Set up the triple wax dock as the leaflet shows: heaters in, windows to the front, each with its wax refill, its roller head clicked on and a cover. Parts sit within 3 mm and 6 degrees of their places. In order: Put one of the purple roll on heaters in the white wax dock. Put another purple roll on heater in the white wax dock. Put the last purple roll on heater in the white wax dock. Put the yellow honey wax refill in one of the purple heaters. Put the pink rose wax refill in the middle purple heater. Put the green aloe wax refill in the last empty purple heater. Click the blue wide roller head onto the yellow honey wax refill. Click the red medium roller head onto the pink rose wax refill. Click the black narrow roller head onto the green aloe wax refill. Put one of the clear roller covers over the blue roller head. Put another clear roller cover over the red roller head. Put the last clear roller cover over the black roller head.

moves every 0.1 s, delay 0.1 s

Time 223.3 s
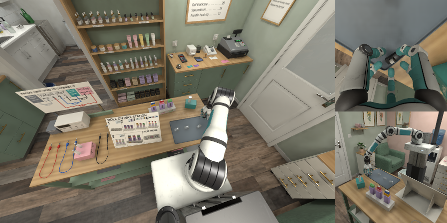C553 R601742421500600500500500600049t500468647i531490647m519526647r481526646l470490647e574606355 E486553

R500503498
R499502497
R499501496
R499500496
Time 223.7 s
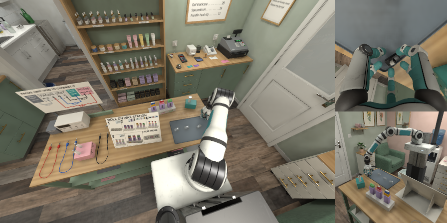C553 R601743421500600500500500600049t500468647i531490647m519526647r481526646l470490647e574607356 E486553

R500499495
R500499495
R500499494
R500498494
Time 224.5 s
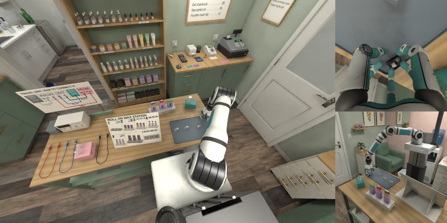C553 R601743417500600500500500600049t500468647i531490647m519526647r481526646l470490647e575604355 E486553

R500499494
R500499494
R500499494
R499498495
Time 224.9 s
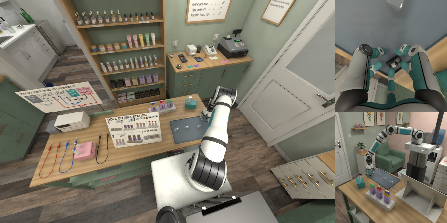C553 R601744415500600500500500600049t500468647i531490647m519526647r481526646l470490647e575603355 E486553

R499499495
R499499495
hold
hold
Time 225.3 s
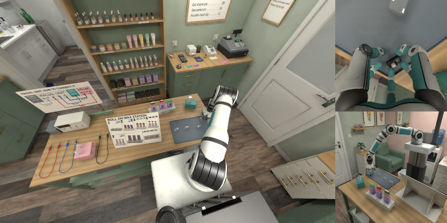C553 R601744413500600500500500600049t500468647i531490647m519526647r481526646l470490647e575602354 E486553

hold
R499499501t500498500i502499500m501502500r499502500l498499500
R500499503
R500499504
R500500504
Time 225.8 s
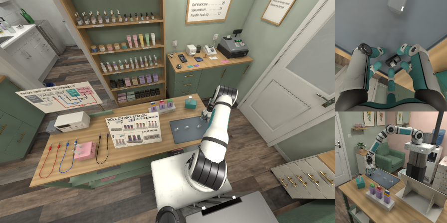C553 R601744415500600500500500600052t500466647i532489647m520527647r480528646l468490647e575602354 E486553

R499500503
R499499502
hold
R500499499
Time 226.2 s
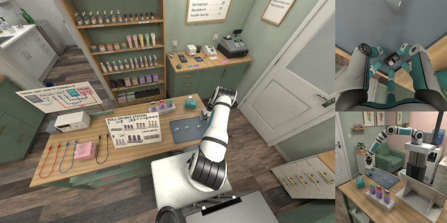C553 R601744416500600500500500600053t500466647i532489647m520528647r480528646l468489647e575604355 E486553

R500499499
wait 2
Rt500502500i498501500m499498500r501498500l502501500
R499500498500501499500t500504499i495502499m497496499r502496499l505502498
R499501497t500501500i499500500m500499500r499500500l501500500
R500502496m500499500r500499500
R500502496t500499500i501500500m501501500
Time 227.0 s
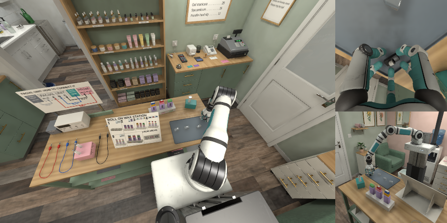C553 R601744416500600500501500600047t500468646i530490646m518525646r481526646l471491646e575604355 E486553

R500501495
R499500495
R499500495
R499500495
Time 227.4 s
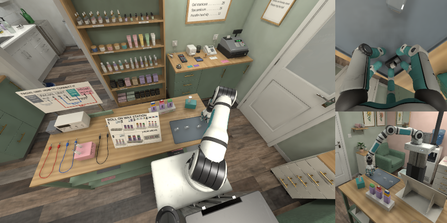C553 R601745414500600500501500600049t500467646i531490646m519526646r481526646l469490647e575604355 E486553

R500499495
R500498495
hold
R499499498
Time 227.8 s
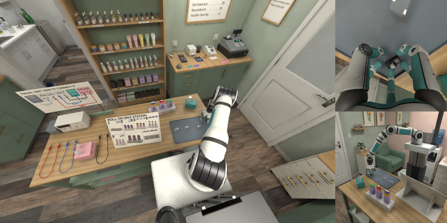C553 R601746412501600500501500600049t500467646i531490646m519526646r481526646l469490647e575603354 E486553

hold
R499500499
R499499501
R499499503
R500499504
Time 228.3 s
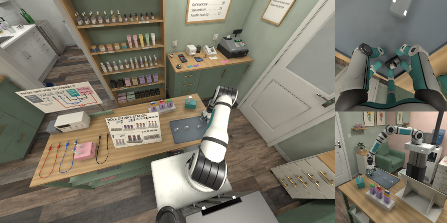C553 R600746413500600500501500600049t500467646i531490646m519526646r481526646l469490647e575603354 E486553

R500500504
R500500504
R500499503
hold
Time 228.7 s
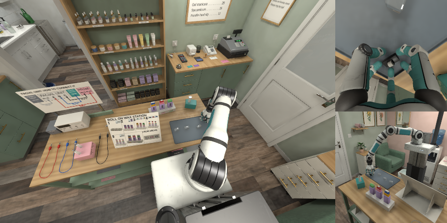C553 R601746415500600500501500600049t500467646i531490646m519526646r481526646l469490647e575605355 E486553

hold
hold
R500500499
R500500498
R499500498
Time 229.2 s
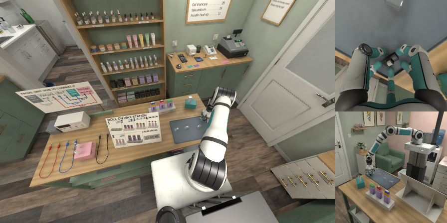C553 R601746415500600500501500600049t500467646i531490646m519526646r481526646l469490647e575605355 E486553

hold
Rt500501500i499500500m499499500r501499500l502501499
Rt500504500i496501500m497497500r503497500l505502500
hold
Rt500504500i496501500m497497500r503497500l504502500
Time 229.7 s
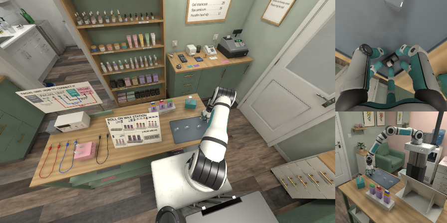C553 R601746415501600500501500600045t500469646i529491646m518525646r482525646l471491647e575605355 E486553

Rt500504500i495501500m498496500r502496500l505502500
Rt500504500i501500500m498496500r502496500l501500499
Rt500504500i500500499m498496500r502496500
Rt500501499i495502497m498498498r502498498l506501497
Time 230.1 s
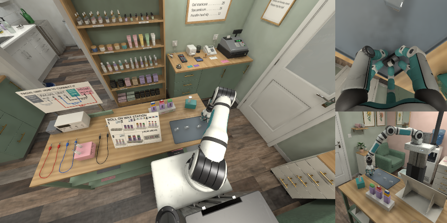C553 R601746415501600500501500600036t500474646i528491647m515521646r485521646l473492647e575605355 E486553

Rt500503498i489503496m496495497r504495497l511503496
Rm496495496r504495496
Rt500503499m497496498r503496498
hold
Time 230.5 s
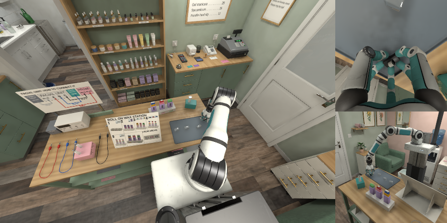C553 R601746415500600500501500600026t500477645i527493646m512516643r488516643l475493646e575605355 E486553

hold
Ri490502496
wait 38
Rt500498500i492501497m501501500r499501500l507501497
Rt500499500i491502497m500500499r500499500l509501497
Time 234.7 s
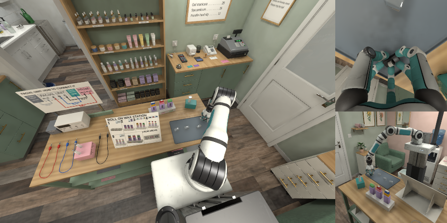C553 R601746415500600500501500600024t500479644i527493646m511516643r489516643l475493646e575605355 E486553

Rt500500499i490502496l509502496
Rr501499499l510502496
Rt500501500m499499500r501499499
hold
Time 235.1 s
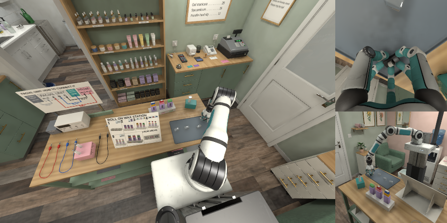C553 R601746415500600500501500600025t500478644i527493646m512516643r489516644l475493646e575605355 E486553

hold
hold
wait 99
Rt500503498i486503493m497495497r503495497l514503493
Rt500505497i483504492m495493496r505493496l517504492
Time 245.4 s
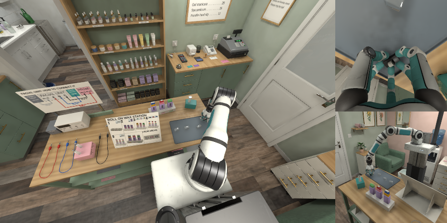C553 R601746415500600500501500600024t500479644i527493646m511516643r489516643l475493646e575605355 E486553

hold
hold
hold
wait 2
R500493498
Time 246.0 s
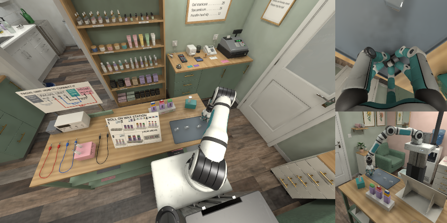C553 R601746415500600500501500600019t500482642i526493646m510514642r490514642l475493646e575605355 E486553

R499485498m497495497
R497477500
R493472502500499500500
R487470505500498500500
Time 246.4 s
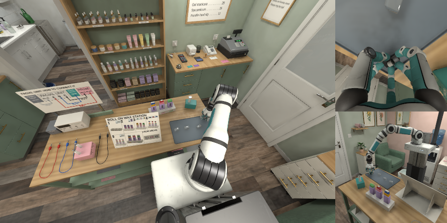C553 R600740415501600500501500600019t500482642i526493646m510514642r490514642l475493646e574600354 E486553

R481472508499497500500
R474477510499497500500
R469481511499496500500r503495497
R466482511499495500500
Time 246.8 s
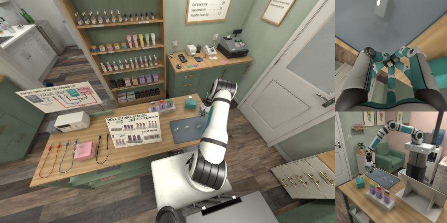C553 R591729419501600499496501600019t500482642i526493646m510514642r490514642l475493646e569592354 E486553

R466482510499495500500t500501500
R467482512500495500500
R467482512500496500500
R467482513499496500500m498495497
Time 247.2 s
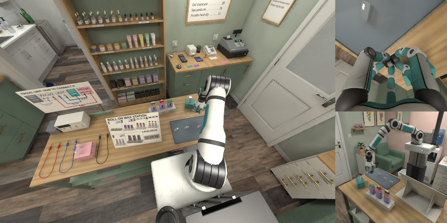C553 R576721424501600499489502599019t500482642i526493646m509514642r490514642l475493646e560587355 E486553

R468482513499495501500
R468481513499495501500
R468480513500495500500
R467480513500495500500
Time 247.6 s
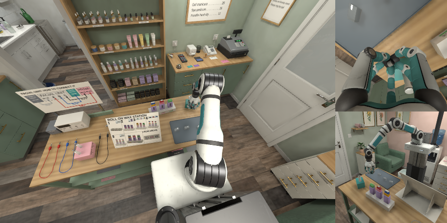C553 R562714430501600497482503598019t500482643i526493646m510514642r490514642l475493646e553585355 E486553

R467480513499495500500
R467481512499496500500t500502499
R467482512499496500500
R467482511499495501500i483505492
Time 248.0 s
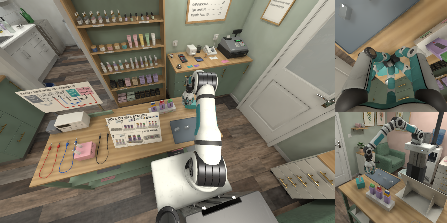C553 R548706436502600496475504597018t500482642i526493646m510514642r490514642l475493646e545583355 E486553

R467482511500495501500
R466483512500496500500
R466485513500496500500r502495497
R466490513
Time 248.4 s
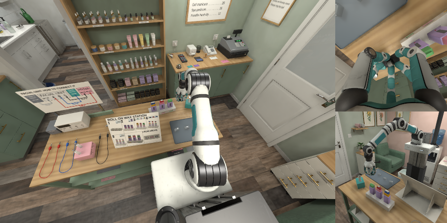C553 R533698442502600496469505595018t500482642i526493646m510514642r490514642l475493646e538584356 E486553

R467494513500498500500
R467499513m498496498
R468503512
R471508510
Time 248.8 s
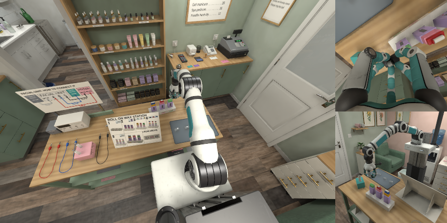C553 R518697448502600495466505594018t500482642i526493646m510514642r490514642l475493646e531591358 E486553

R475511509
R484512506500500501500
R493512502
R498507500
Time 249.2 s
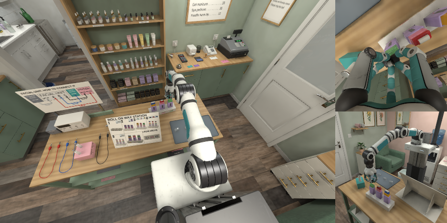C553 R509702451502600495466505594018t500482642i526493646m510514642r490514642l475493646e526603360 E486553

hold
hold
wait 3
R503499499
hold
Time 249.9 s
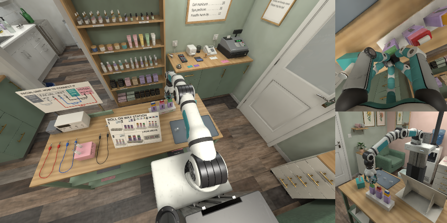C553 R509703452502600495466505594018t500482642i526493646m510514642r490514642l475493646e525605360 E486553

hold
hold
R501500498
R500502498499500499500
R500503498498500499500
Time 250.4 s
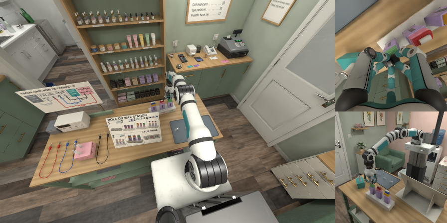C553 R509703452502600495466505594018t500482642i526493646m510514642r490514642l475493646e525605360 E486553

R500503498l517505492
R501502498
R501501498
R501501498
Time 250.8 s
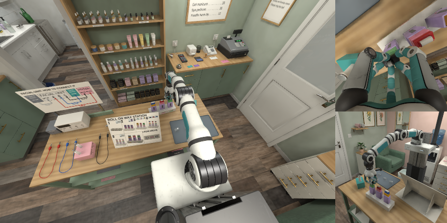C553 R509705451503600493466507594018t500482642i526493646m510514642r490514642l475493646e525608361 E486553

R501501499
R501501499m498495498
hold
R501500498
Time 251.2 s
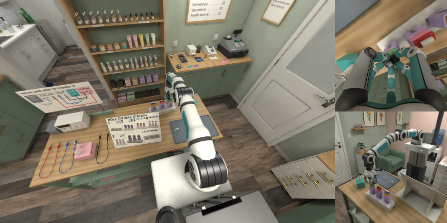C553 R509706451503600493466507594018t500482642i526493646m510514642r490514642l475493646e525609361 E486553

R501501499r502495498
R501501499
R501501498
Rm498495497
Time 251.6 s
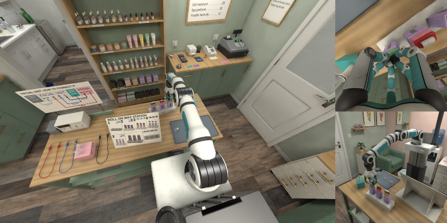C553 R509707452503600493466507594018t500482642i526493646m510514642r490514642l475493646e525610361 E486553

R501500498r502495497
R501501498
hold
R501501499
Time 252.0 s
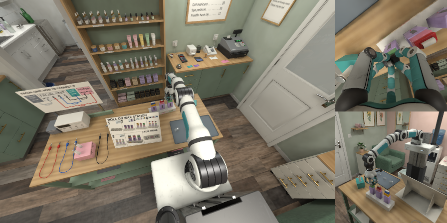C553 R509707451503600493466507594018t500482642i526493646m509514642r490514642l475493646e525610361 E486553

R501501498
R501502498
hold
R501499499
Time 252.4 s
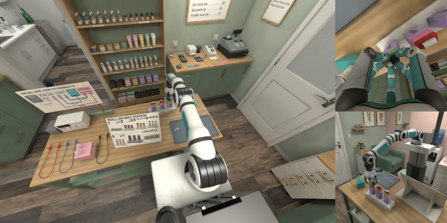C553 R509708451503600494466507594018t500482642i526493646m509514642r490514642l475493646e525610361 E486553

R501499498
hold
Rm499495498
hold
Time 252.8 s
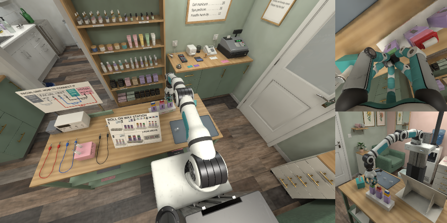C553 R509708451503600494466507594018t500482642i526493646m509514642r490514642l475493646e525610361 E486553

hold
R500499498m498494497l518505491
Rt500505497i478506489m496491495r504491495l522506489
R501500498t500506496m496490494r505491494l522506488
Rt500506497
R501501498t500505497
Rl523506488
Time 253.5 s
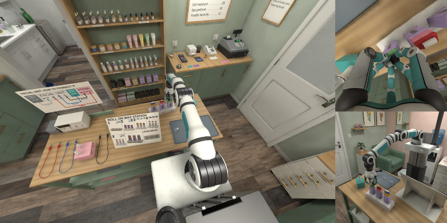C553 R509708451503600494466507594017t500483642i526493646m509514642r490514642l475493646e525610361 E486553

R501502498
hold
R501503498
hold
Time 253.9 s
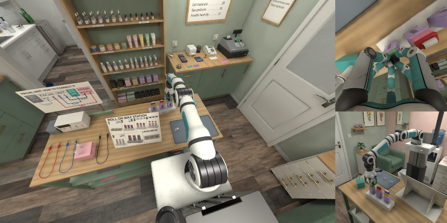C553 R509708452503600494466507594017t500483642i526493646m509514642r491513642l475493646e525611361 E486553

R501504498
hold
R501504498i478506488
R501504498
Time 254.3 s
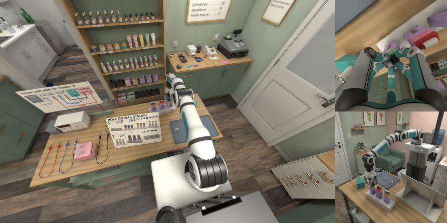C553 R509708452503600494466507594017t500483642i526493646m509513642r491513642l475493646e525612361 E486553

R501505498
hold
R501505497i478505489r504491495l522506488
hold
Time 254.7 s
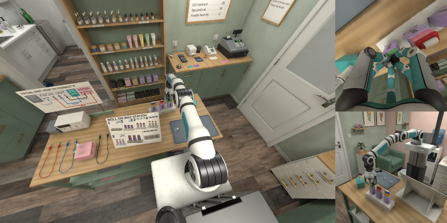C553 R509709452503600494466507594017t500483642i526493646m509513642r491513642l475493646e525612361 E486553

R501505497
R501506497t500504498
R501507497
R501507497
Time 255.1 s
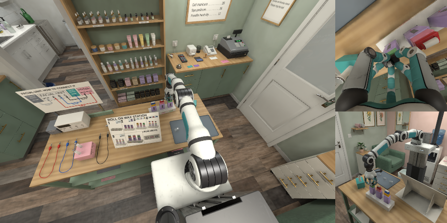C553 R509709452503600494466507594017t500483642i526493646m509513642r491513642l475493646e525612361 E486553

R501507497
hold
Rt500505498
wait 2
R501504497
R501502497
R501500497
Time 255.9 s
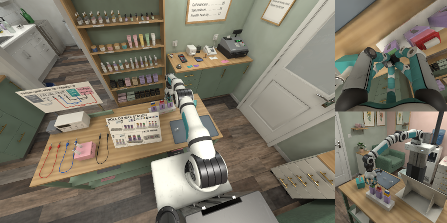C553 R509709452503600494466507594017t500483642i526493646m509513642r491513642l475493646e525613361 E486553

R501499498
R501497498
R501496498
R501495499
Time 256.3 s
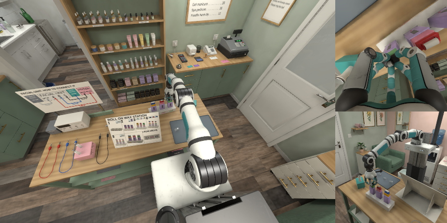C553 R509709451503600493466507594017t500483642i526493646m509513642r491513642l475494646e525611361 E486553

R501495499m497490494
R501495498
R501496498t500505497
hold
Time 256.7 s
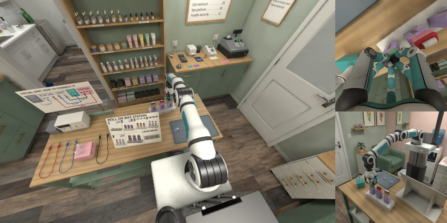C553 R509708451503600493466507594017t500483642i526493646m509513642r491513642l475494646e525610361 E486553

R501498498
hold
Rr503490495
Ri477505488
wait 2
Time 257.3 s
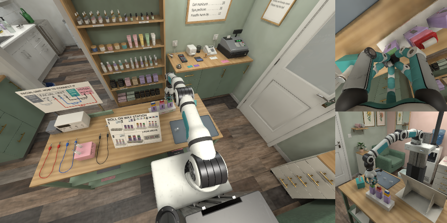C553 R509707451503600494466507594017t500483642i526493646m509513642r491513642l475494646e525609361 E486553

R501500499
R501502499
R501503498
R500502498
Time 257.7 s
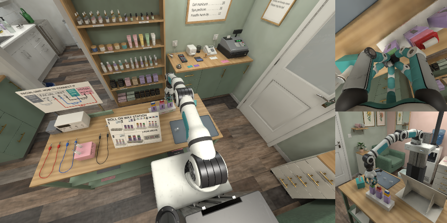C553 R509708451503600493466507594017t500483642i526493646m509513642r491513642l475494646e525610361 E486553

hold
R501499498t500503498i482504492m498492496r502493496l517504492
R501499498t500501500i494502498m499497499r501497499l506502498
Rt500499500i501500500m500501500r500501500l499500500
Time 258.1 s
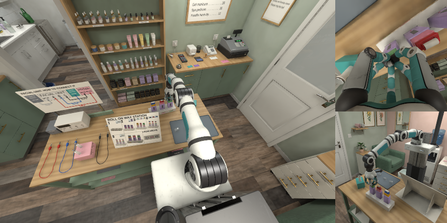C553 R509709451503600494466507594017t500483642i526493646m509513642r491513642l475493646e525611361 E486553

hold
Rt500499500m501501500r499501500
Rt500499500i500500499l500500499
Rt500497500i502499500m502502500r498502500l498499500
Rt500491502i507497500m507509502r493509502l494497500
Rt500488503i508496500m509511503r491512503l492496500
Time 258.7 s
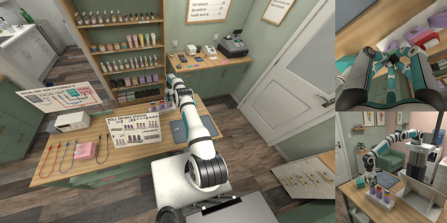C553 R509709451503600493466507594023t500480642i529492646m510516642r489516643l472493646e525611361 E486553

Rt500488503i505497500m509510503
Rt500492502i501499500m506507502r495507502l498498500
Rm503504502
R501498499t500498501r498502501
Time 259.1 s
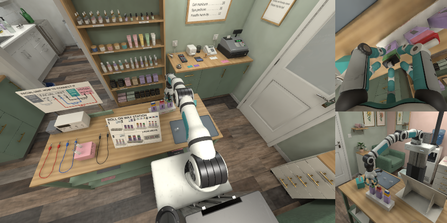C553 R509709451503600493466507594050t500467646i534489646m519527645r481527646l465489646e525611361 E486553

R501495499t500498501m501501501
R501491499
R501485498501500500500
R501480498502500501500
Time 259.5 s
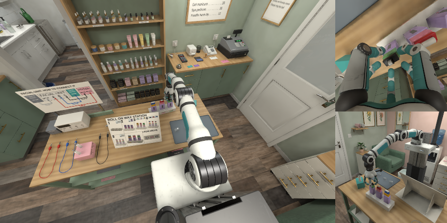C553 R509707451503600494466507594054t500465647i534489646m521528647r480528646l466489646e525610361 E486553

R500477498503500501500
R501479498503500501500
R501484498503500502500
R502490498503500502500
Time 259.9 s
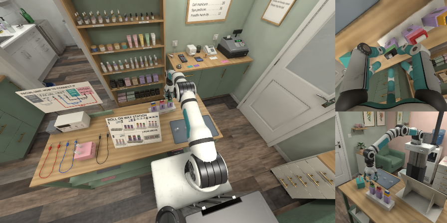C553 R509698451501600498466502594054t500465647i534489646m521528647r480528646l466489646e525599359 E486553

R501494498
hold
hold
hold
R503499492
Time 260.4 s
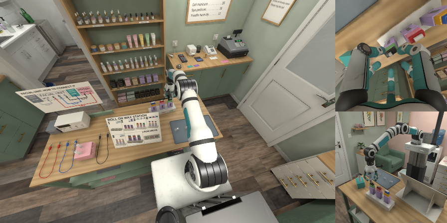C553 R509696451500600500466500594054t500465647i534489646m521528647r480528646l466489646e526594358 E486553

R506498484
R508499473
R510502463
R511506458500499500500
